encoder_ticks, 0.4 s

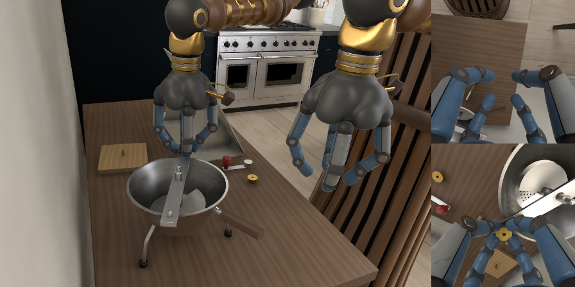R joints -18 12 -3 76 1 -88 38, 596 -56 160, 0 0 -100, 95 -31 0, 21, tips 0 -18 178, 20 0 177, 1 22 178, -20 -1 177. L joints -7 -13 3 111 1 -98 -41, 437 222 217, 0 0 -100, -71 71 0, 49, tips 0 35 179, 34 0 179, 0 -34 179, -34 0 179. Torso joints 801. Camera 841 540 508, -42 -78 -47, -89 45 6
1848,2187,2018,2909,2055,1047,2481,21,0,-18,178,20,0,177,1,22,178,-20,-1,177,1966,1901,2085,3311,2057,931,1583,49,0,35,179,34,0,179,0,-34,179,-34,0,179,801

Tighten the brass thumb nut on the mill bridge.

1848,2187,2019,2909,2055,1048,2488,25,0,-21,177,23,0,177,1,25,178,-23,0,177,1966,1902,2085,3311,2057,931,1583,49,0,35,179,34,0,179,0,-34,179,-35,0,179,801
